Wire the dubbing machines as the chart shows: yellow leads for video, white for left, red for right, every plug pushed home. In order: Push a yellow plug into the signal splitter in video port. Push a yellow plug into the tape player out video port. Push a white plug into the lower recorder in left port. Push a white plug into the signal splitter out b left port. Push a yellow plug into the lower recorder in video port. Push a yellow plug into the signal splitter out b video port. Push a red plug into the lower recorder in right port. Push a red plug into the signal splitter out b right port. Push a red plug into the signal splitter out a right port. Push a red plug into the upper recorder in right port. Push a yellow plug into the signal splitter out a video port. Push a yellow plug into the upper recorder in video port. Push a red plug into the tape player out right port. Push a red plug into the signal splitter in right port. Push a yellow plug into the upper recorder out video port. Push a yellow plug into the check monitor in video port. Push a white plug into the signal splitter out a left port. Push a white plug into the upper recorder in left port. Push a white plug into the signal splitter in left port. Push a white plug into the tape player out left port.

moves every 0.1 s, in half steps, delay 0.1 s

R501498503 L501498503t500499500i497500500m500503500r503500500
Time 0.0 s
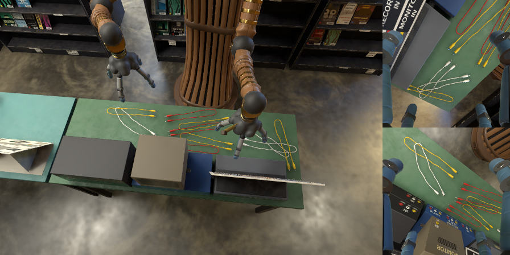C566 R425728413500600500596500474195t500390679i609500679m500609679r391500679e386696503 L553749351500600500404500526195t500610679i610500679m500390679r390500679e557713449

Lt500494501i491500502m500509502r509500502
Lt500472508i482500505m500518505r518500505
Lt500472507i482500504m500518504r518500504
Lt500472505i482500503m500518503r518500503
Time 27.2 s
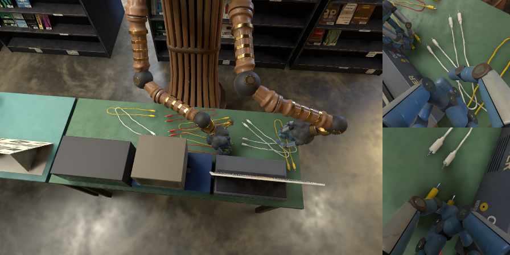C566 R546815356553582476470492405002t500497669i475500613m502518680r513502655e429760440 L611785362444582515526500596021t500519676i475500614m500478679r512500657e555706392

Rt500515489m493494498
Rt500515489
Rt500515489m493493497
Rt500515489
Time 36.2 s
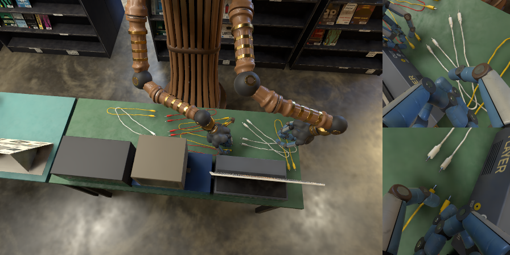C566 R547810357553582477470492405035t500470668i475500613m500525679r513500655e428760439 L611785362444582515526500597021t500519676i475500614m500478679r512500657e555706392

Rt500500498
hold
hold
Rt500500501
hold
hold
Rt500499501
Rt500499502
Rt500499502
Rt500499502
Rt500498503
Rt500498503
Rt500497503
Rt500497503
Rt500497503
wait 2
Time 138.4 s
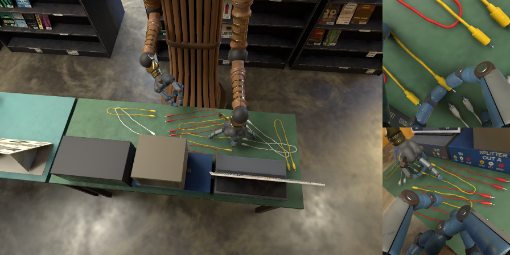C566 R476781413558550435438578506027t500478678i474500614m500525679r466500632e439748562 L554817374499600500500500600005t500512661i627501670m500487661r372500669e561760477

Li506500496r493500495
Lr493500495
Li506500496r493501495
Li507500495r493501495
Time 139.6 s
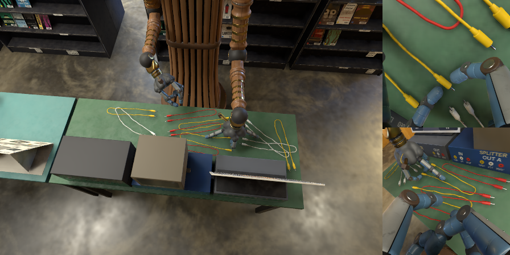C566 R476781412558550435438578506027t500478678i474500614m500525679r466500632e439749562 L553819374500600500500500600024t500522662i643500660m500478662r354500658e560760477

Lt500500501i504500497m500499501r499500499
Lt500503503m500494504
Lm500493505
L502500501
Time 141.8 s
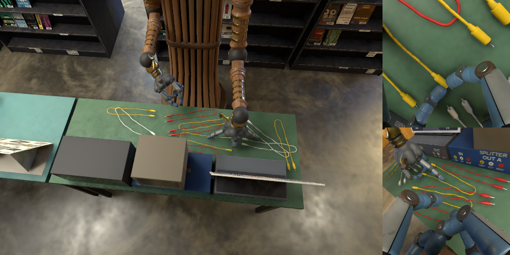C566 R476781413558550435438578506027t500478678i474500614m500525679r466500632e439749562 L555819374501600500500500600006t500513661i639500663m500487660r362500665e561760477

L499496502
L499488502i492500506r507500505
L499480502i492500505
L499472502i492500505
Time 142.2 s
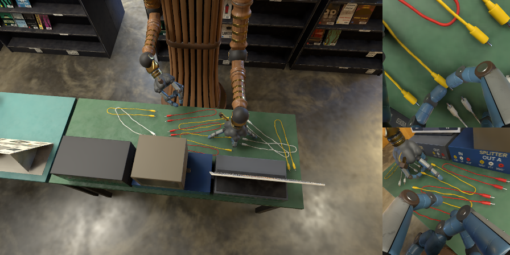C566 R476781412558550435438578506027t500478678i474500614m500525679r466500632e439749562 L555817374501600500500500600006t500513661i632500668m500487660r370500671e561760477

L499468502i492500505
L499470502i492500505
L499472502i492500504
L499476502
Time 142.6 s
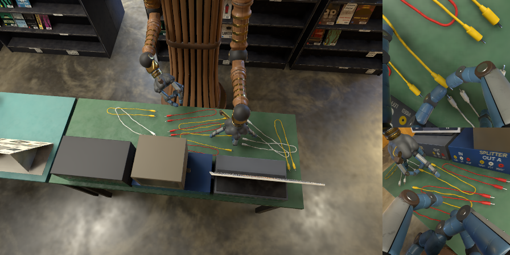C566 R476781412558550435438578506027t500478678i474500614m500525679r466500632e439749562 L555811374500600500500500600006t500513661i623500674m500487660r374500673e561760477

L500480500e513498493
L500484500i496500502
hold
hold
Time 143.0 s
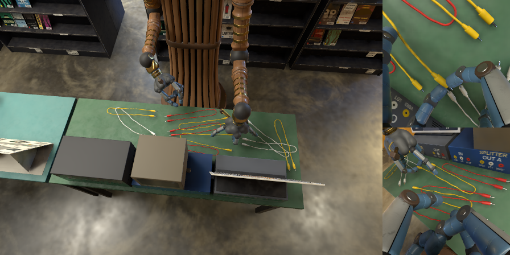C566 R476781412558550435438578506027t500478678i474500614m500525679r466500632e439749562 L555807374500600500500500600006t500513661i617500676m500487660r374500673e563759475

hold
L499498502i503500498
hold
hold
Li504500497
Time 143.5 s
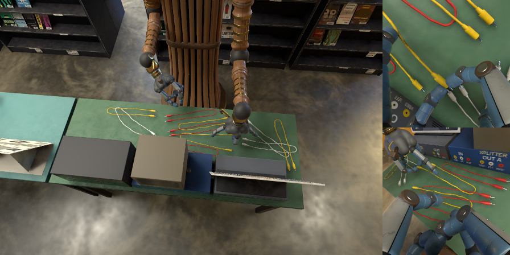C566 R476781412558550435438578506027t500478678i474500614m500525679r466500632e439749562 L555807374500600500500500600006t500513661i618500676m500487660r374500673e563759475

Li505500497
Li506500497
Li506500496
Li505500497
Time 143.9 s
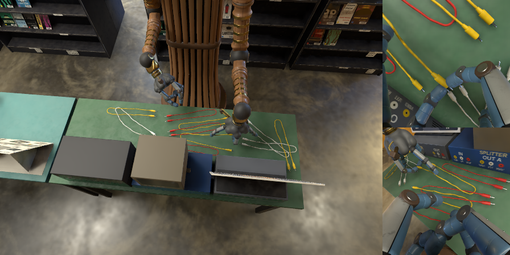C566 R476781412558550435438578506027t500478678i474500614m500525679r466500632e439749562 L555807374500600500500500600006t500513661i624500673m500487660r374500673e563759475

hold
hold
R504498500498500499500 L496494507496508503500
R509500500496500500500 L492490512496516504500
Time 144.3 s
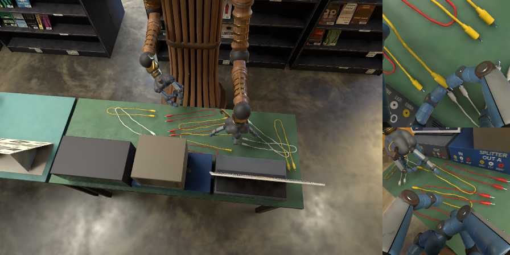C566 R476781412558550435438578506027t500478678i474500614m500525679r466500632e439749562 L554807374500600500501500600006t500513661i627500670m500487660r374500673e563759475

R511502501496500500500 L490488515495520506500
R511502501496500500500 L489488517494524508500
R513504500496500500500 L487488516491526509500
R515504501496500500500 L487488516491526509500
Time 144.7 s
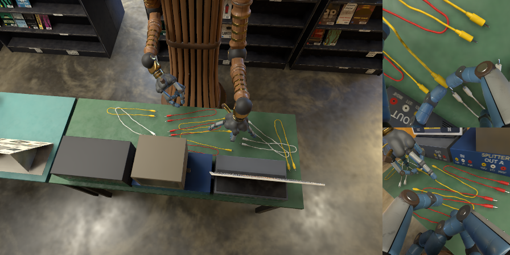C566 R479781412558548434438579503027t500478678i474500614m500525679r466500632e439748563 L552804377494600495518506598006t500513661i627500670m500487660r374500673e560760480

R519504498 L487490516494524508500
R520502496 L487492516494524508500
R521504497 L487492513493526510500
R524504496 L485492513493526510500
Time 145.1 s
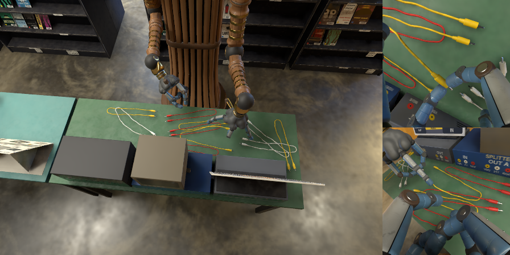C566 R483782411558547433438579502027t500478678i474500614m500525679r466500632e440748562 L549803380486599492536513592006t500513661i627500670m500487660r374500673e557761486

R522504496 L485492513494524508500
R524504496 L486492511494524508500
R524504496 L486494511493526510500
R524502496 L486494511493526510500
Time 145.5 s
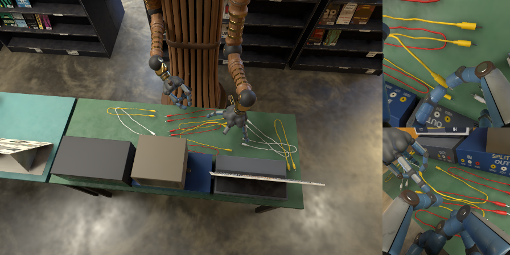C566 R489783410558547433438579502027t500478678i474500614m500525679r466500632e441749561 L545801382477597490552521583005t500513661i627500670m500488660r374500673e555762489

R521504497 L484494510491524509500
R522504500 L485494508491524509500
R523504498e498502495 L482494509494526508500
R524504496 L483494512494526508500
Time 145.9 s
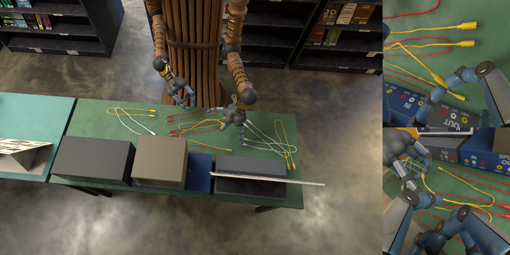C566 R494784409558547433438579502027t500478678i474500614m500525679r466500632e442750560 L542800383469594489566530569005t500513661i627500670m500488660r374500673e553762491

R524504496 L484494510493524510500
R521504497 L482494509493524510500
R524504496 L482494509493526510500
R524506496 L482496509493526510500
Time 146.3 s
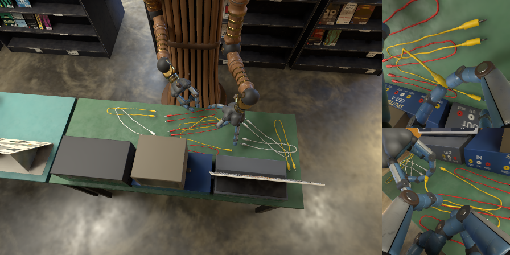C566 R500786408558547433438579502027t500478678i474500614m500525679r466500632e442750558 L537799385461592491576538554005t500513661i627500670m500488660r374500673e553762491

R526504497 L483496507492524507500
R523504498 L482496509492524507500
R521504497 L482496509493526510500
R518502496 L481496506493526510500
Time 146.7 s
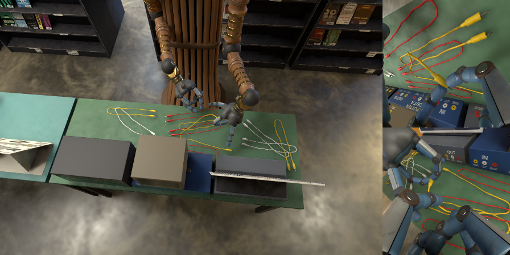C566 R505787407558547433438579502027t500478678i474500614m500525679r466500632e444751556 L533798387453588494582545536005t500513661i627500670m500488660r374500673e553762491

R518502496 L481496506493526510500
R517504497 L480496508493526510500
R516504499e495506493 L482496509493524510500
R514502498 L482498509494524508500
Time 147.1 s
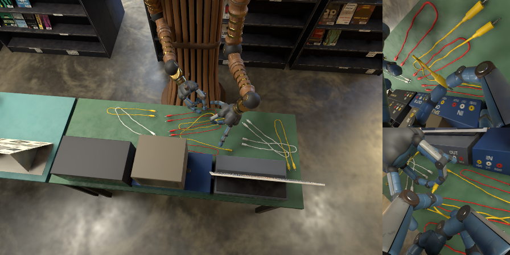C566 R509788405558547433438579502027t500478678i474500614m500525679r466500632e445752554 L529797388446584499583553516005t500513661i627500670m500488660r374500673e554762490

R513500497e493504492 L480498508492526507500
R510500498 L479498507491526509500
R511502501 L479498505493522510500
R511502501 L482500504494520508500
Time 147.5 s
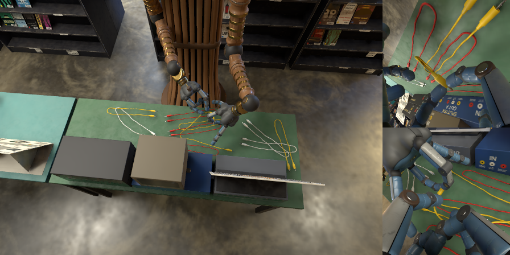C566 R512789404558547433438579502027t500478678i474500614m500525679r466500632e444753552 L524797390442581505581559497005t500513661i627500670m500488660r374500673e556761488

R509500500 L487498504496518504500
R507500499 L490498506498512504500
R504500500 L493498505498506504500
hold
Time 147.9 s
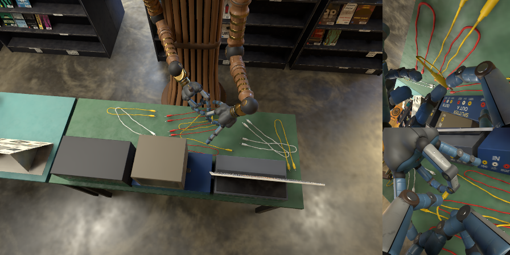C566 R514789404558547433438579502027t500478678i474500614m500525679r466500632e444753551 L522797390439579510578561486005t500513661i627500670m500488660r374500673e557761486

hold
hold
hold
R500504500490498502500
R503510499483496503500
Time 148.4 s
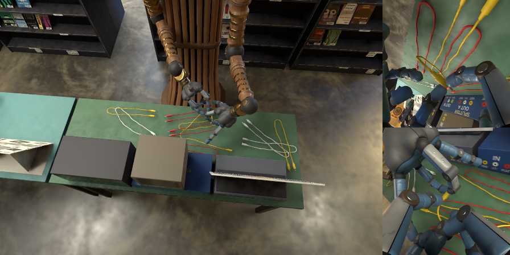C566 R515789404558546433438579501027t500478678i474500614m500525679r466500632e445753551 L522797390439579510577562485005t500513661i627500670m500488660r374500673e557761486

R509514496478496504500
R517516488475494505500
R521520484476494504500
R523518480480496504500
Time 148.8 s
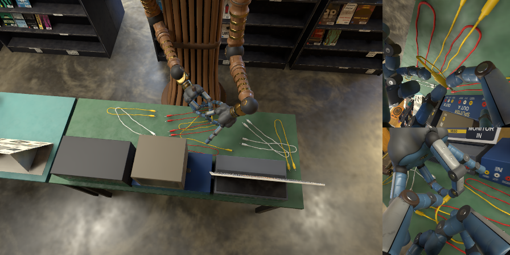C566 R518792402559537428436575485027t500478678i474500614m500525679r466500632e439754549 L522797391439579510577562485005t500513661i627500670m500488660r374500673e557761486

R519514480488498501500
R517508479496500500500
R514506485
R508502488
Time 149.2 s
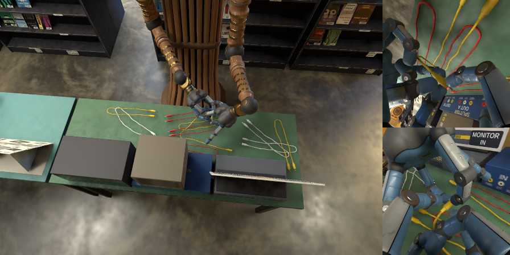C566 R522795396560532426435573479027t500478678i474500614m500525679r466500632e436757543 L521797390439579510577562485005t500513661i627500670m500488660r374500673e557761486

R504500496
hold
hold
hold
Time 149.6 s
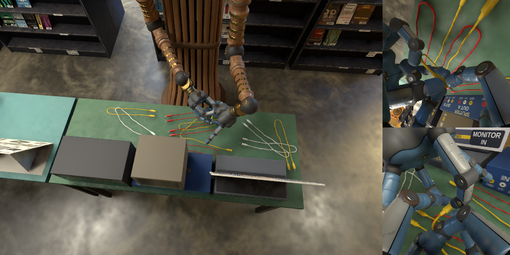C566 R523796395560532426435573479027t500478678i474500614m500525679r466500632e437757541 L522797390439579510577562485005t500513661i627500670m500488660r374500673e557761486

hold
hold
R497498501
hold
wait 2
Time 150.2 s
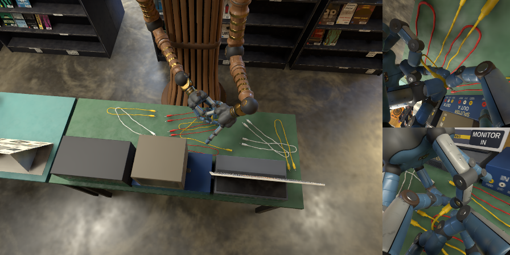C566 R523796395560532426435573479027t500478678i474500614m500525679r466500632e437757541 L522797390439579510577562485005t500513661i627500670m500488660r374500673e557761486

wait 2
Rt500508501m500493500
Rt500508502
Rt500510500m500493500
Rt500509498m500493499
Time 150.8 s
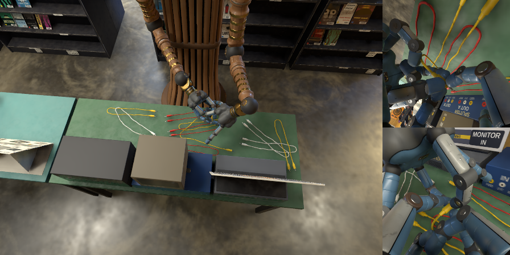C566 R523795395560532426435573479017t500484679i474500614m500521679r466500632e437757541 L522797390439579510577562485005t500513661i627500670m500488660r374500673e557761486

Rt500507498m500493499
Rt500513493m500493499
Rt500517489m500493499
Rt500518489
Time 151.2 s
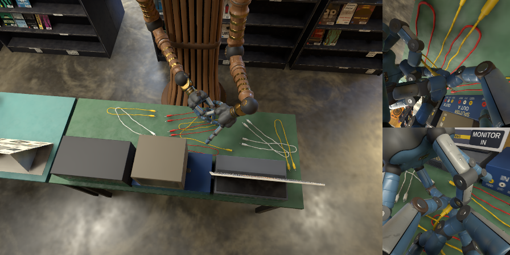C566 R523795395560532426435573479008t500491678i474500614m500518681r466500632e437757541 L522797390439579510577562485005t500513661i627500670m500488660r374500673e557761486

Rt500515489m501490497
hold
Rt500504495
hold
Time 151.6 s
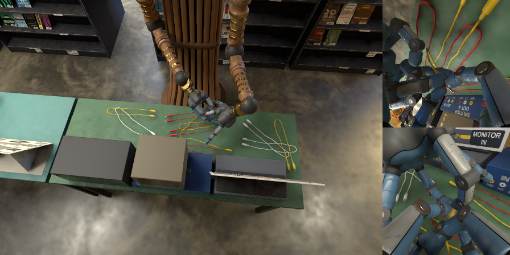C566 R523796395560532426435573479001t500501672i474500614m499522684r466500632e437757540 L521797391439579510577562485006t500512661i627500670m499487662r374500673e557761486

hold
hold
hold
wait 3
Rt500494504m500499500
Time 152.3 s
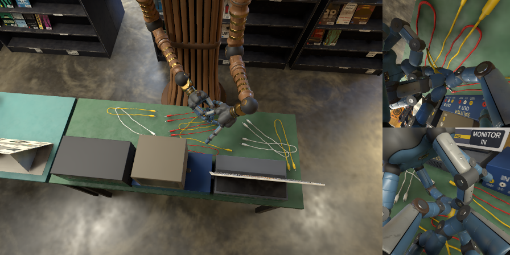C566 R523796395560532426435573479002t500499672i474500614m499520684r466500632e437757540 L521797391439579510577562485006t500512661i627500670m499487662r374500673e557761486

Rt500488502m500499500
Rt500487503m500499500
Rt500487502m501499499
Rm501499499 L499500502
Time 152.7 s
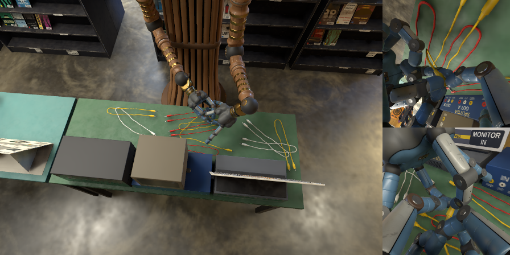C566 R523796395560532426435573479015t500487675i474500614m498521685r466500632e437757540 L522797390439579510577562485005t500512661i627500670m500487661r374500673e557761486

Rt500497501
Rt500501500
hold
hold
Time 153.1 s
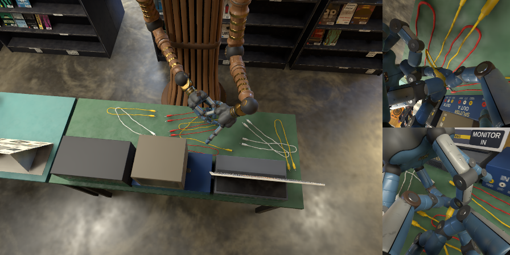C566 R523796395560532426435573479020t500482676i474500614m498522684r466500632e437757540 L522797390439579510577562485005t500512661i627500670m500487661r374500673e557761486

Rm502497498
Rm503483492
hold
hold
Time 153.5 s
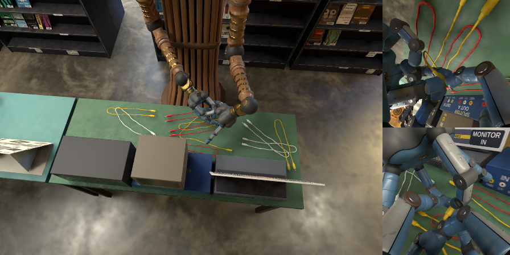C566 R523796395560532426435573479016t500483676i474500614m498518683r466500632e437757540 L522797390439579510577562485005t500512661i627500670m500487661r374500673e557761486

hold
Li505500497
hold
hold
